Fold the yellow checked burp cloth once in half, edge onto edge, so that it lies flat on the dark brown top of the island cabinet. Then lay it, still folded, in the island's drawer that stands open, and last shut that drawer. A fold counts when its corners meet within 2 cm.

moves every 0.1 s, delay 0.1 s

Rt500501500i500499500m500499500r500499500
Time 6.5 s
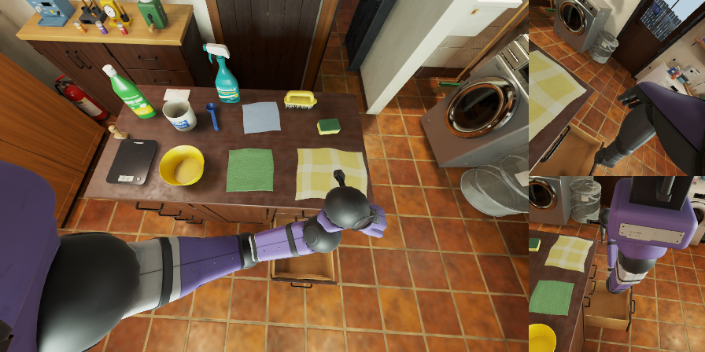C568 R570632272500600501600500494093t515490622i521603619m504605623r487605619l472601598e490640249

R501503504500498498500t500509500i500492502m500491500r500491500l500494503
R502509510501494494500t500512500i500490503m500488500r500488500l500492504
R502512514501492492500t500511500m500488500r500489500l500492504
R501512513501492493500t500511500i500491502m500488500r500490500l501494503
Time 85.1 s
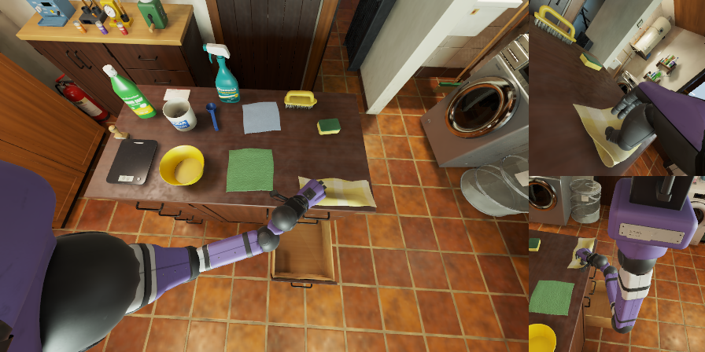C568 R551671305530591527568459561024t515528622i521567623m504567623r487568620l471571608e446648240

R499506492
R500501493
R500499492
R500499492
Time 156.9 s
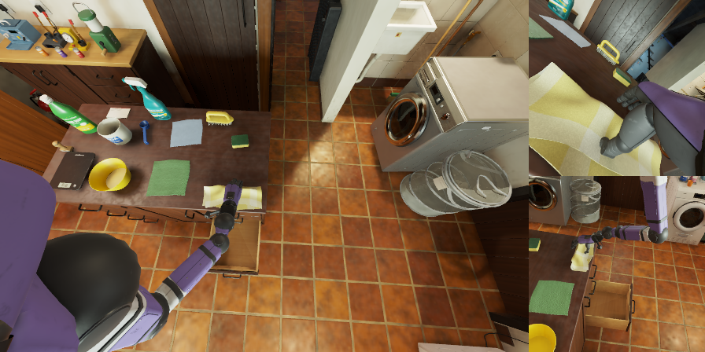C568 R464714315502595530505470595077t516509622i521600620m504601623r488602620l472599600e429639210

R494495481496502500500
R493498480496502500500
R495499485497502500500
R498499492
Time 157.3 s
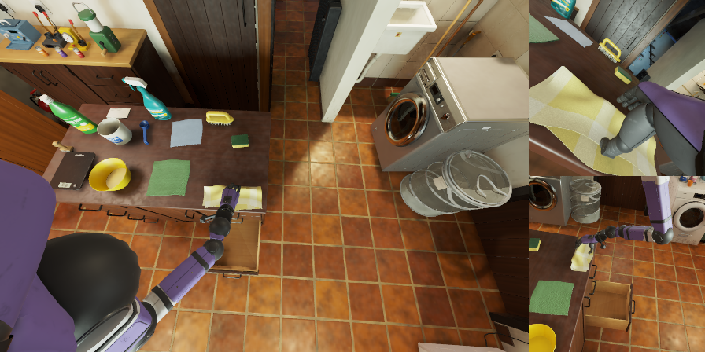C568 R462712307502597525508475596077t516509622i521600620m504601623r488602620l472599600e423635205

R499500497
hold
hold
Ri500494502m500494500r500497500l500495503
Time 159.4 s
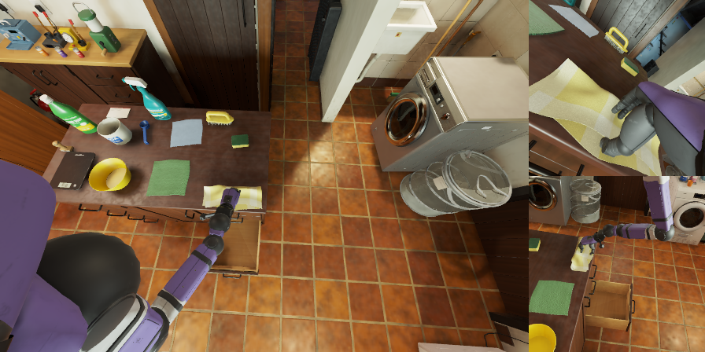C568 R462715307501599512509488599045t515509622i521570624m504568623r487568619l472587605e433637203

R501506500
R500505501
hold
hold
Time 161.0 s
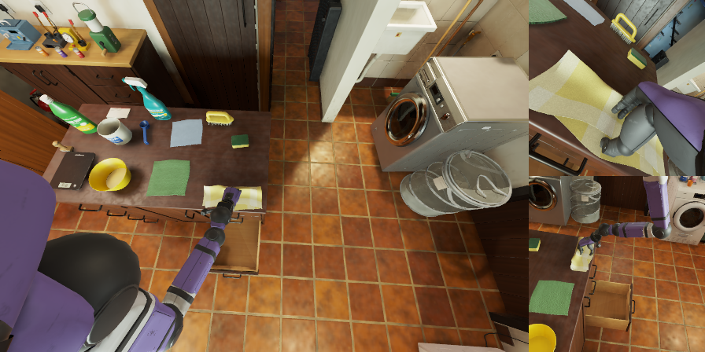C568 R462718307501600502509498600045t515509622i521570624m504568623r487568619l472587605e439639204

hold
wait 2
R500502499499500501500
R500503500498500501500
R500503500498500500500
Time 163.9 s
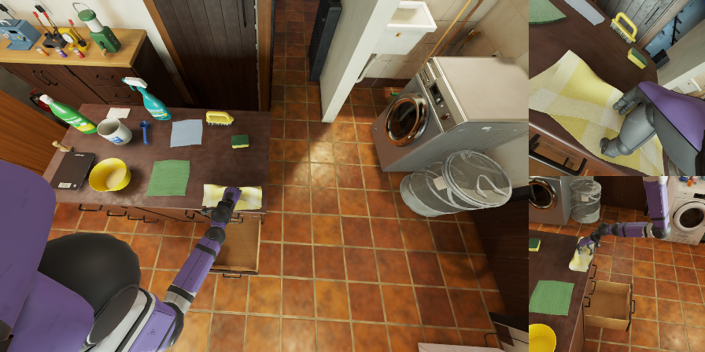C568 R462718307500600501509499600055t515508622i522579624m504577624r487573619l472587605e439639205

hold
hold
Ri500500499
hold
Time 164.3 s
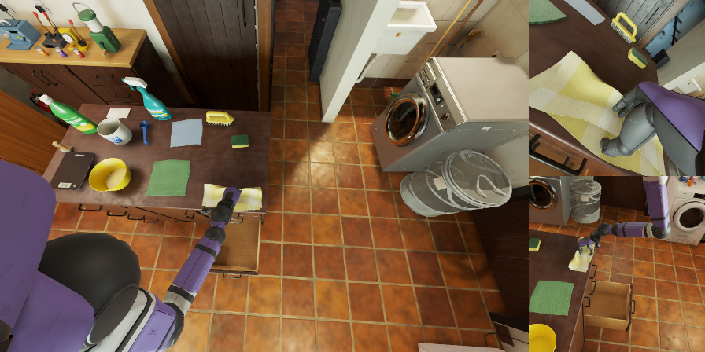C568 R462718307500600501509499600049t515509622i521575624m504571623r487572619l472587605e440639205

Ri500498499
hold
R500501498
R500492498503500500500
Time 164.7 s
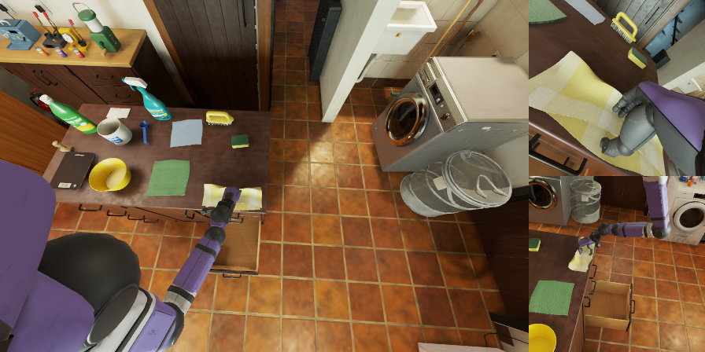C568 R462718307500600501509499600048t515509622i521573623m504571623r487572619l472587605e440639205

R501483498507500499500
R509480501511501499500
R518483505512503499500
R518488506511503499500
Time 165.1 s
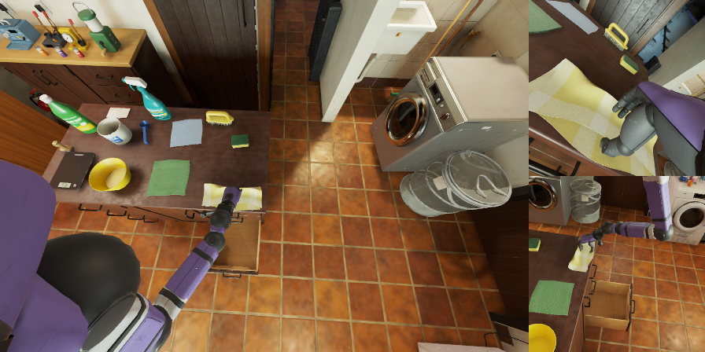C568 R465712308501599512510488599047t515509622i521573623m504569623r487572619l472587605e433637204

R510494503
hold
hold
hold
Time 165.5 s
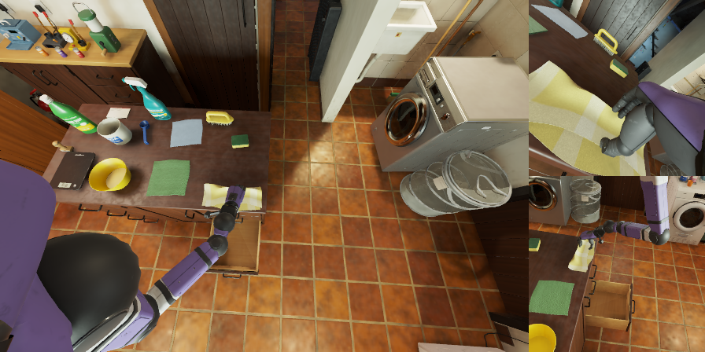C568 R469709309503598519512481598047t515509622i521573623m504569623r487572619l472587605e424637210

R501501501497499501500
R503501502495498501500
R515498505501500499500
R526495507509503498500
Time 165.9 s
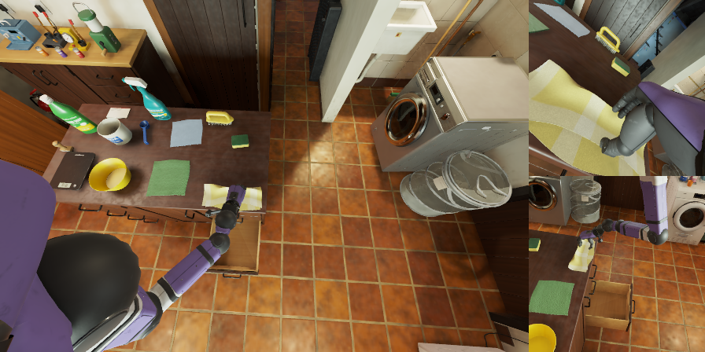C568 R471709310502599516511483598047t515509622i521573623m504569623r487572619l472587605e424638213

R534492510516505498500
R538491511519506497500
R538492510519506497500
R537495509517506497500
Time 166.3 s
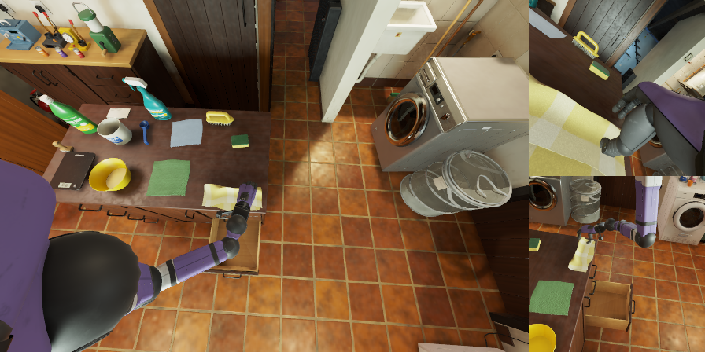C568 R484706314508593537516462591047t515509622i521573623m504569623r487572619l472587605e420640227

R530500506511504498500
R521505502505502500500
R511505500
R504503500500500500500
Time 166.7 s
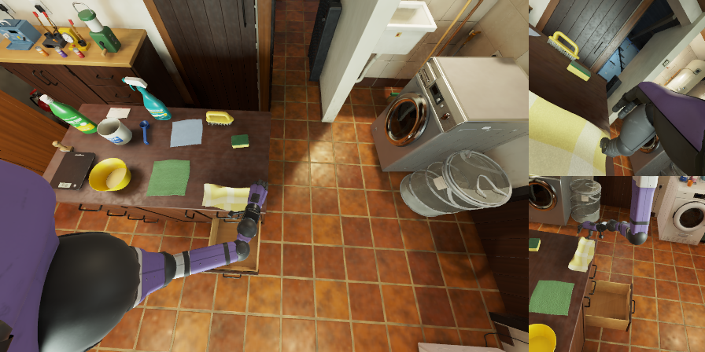C568 R496706317511586549520450584047t515509622i521573623m504569623r487572619l472587605e427644236

R499501500
hold
Rt500505499i500509500m500512500r500510500l500496501
R500503500t500496499i500515500m500521500r500519500l500503499
R500506499t500490500i500518500m500520501r500520500l500508497
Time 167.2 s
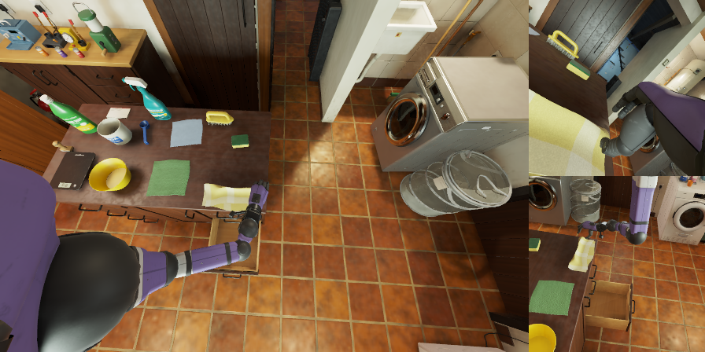C568 R496707317511587549520450584048t515510622i521574623m504572623r487574619l472587605e428644236

R500508499i500513499m500515500r500513500
R499508499i500508499r500507500
R500508499
R500507499r500502500
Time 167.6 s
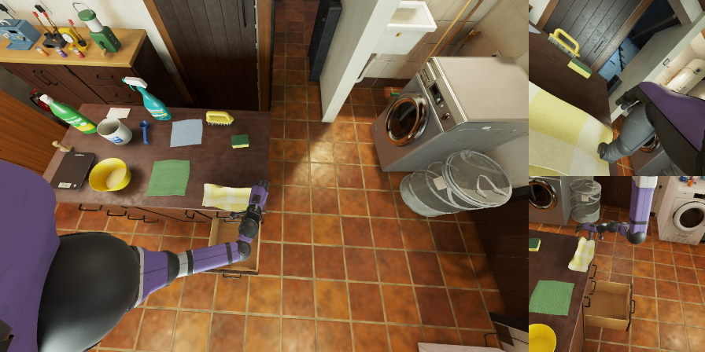C568 R496710316511587549520450584078t515500622i521594622m504594623r487594620l472594602e429645237

R500506500
R500505500
hold
hold
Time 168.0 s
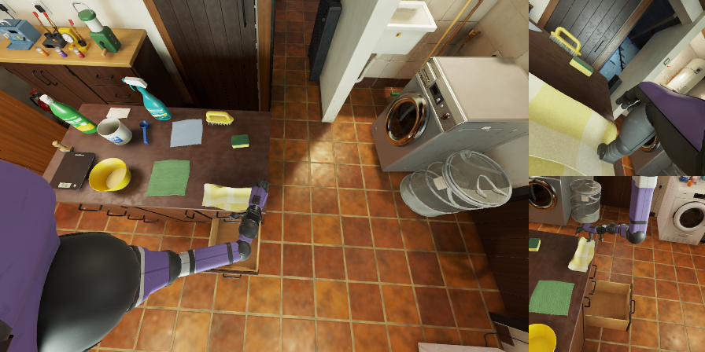C568 R496712316511587549520450584079t516500622i521594622m504595623r487595620l472594602e430645237

hold
Rt499500500
R501501504
R503501509500499500500t499500499
R505499516500498500500
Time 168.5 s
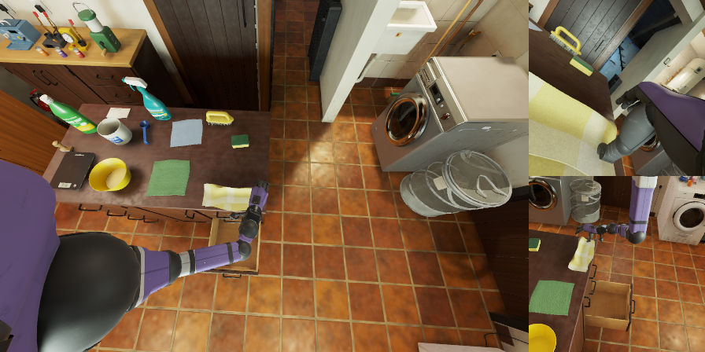C568 R496712317511587549520450584079t515500622i521594622m504595623r487595620l472594602e431645237

R505497521501497500500
R503495525501497500500
R502494528500497500500
R499497532500496500500t500499501
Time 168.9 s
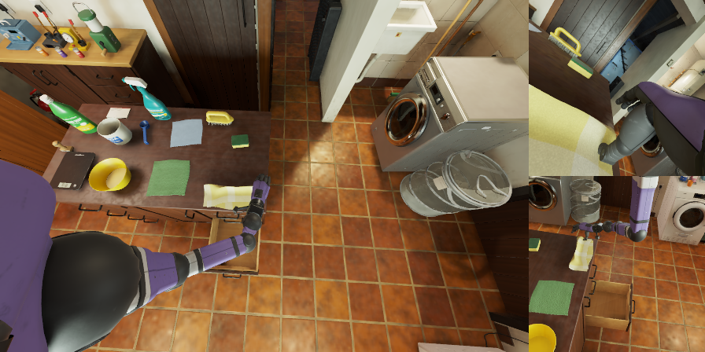C568 R498711326509587549516450585079t515500621i521594622m504595623r487595620l472594602e439646234

R497499534500496499500
R494501534500496500500
R490501533500496500500t500501500
R489501533501497500500
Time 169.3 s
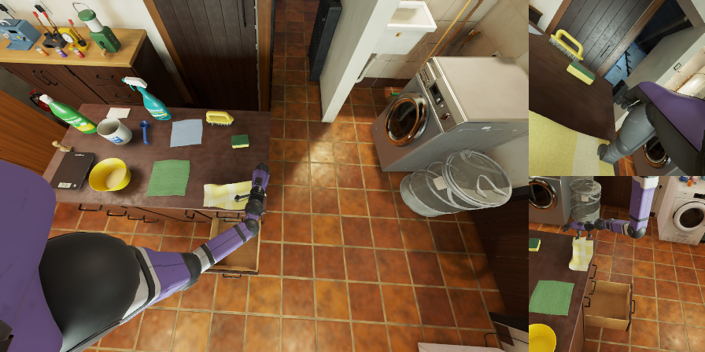C568 R496711340506587549511450586080t515499622i521594622m504595623r487595620l472594602e448648237

R486501532501497500500
R484501531500496500500
R482501530500496500500
R479500528500496500500
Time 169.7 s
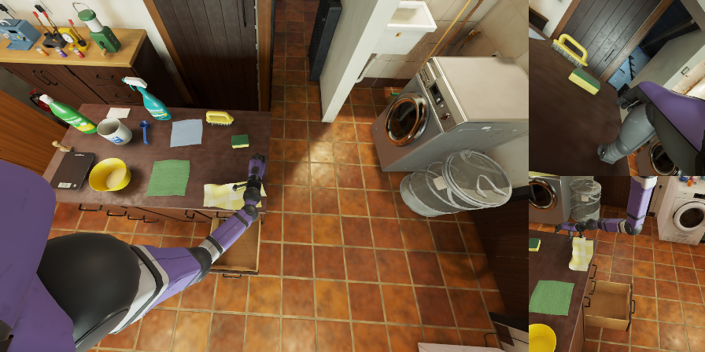C568 R491711352504587550507450586079t515500622i521594622m504595623r487595620l472594602e452648240

R477500526500496500500
R476501525500496500500
R475501524500496500500
R472501521500496500500
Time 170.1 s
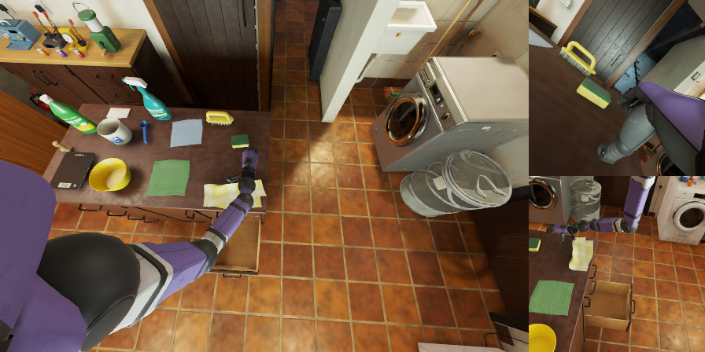C568 R481712364501587550502450587079t515500622i521594622m504595623r487595620l472594602e456648245

R471501518500497500500
R472501513500497500500
R476501511500497500500
R482501507
